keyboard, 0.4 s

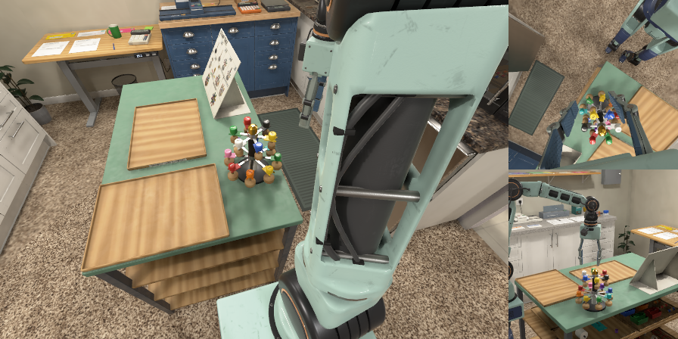R 147 353 493, 0 100 0, -46 0 -89, 70. Base. Head -15 50. Camera 703, 0 77 64, 100 0 0

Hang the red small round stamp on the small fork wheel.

esc
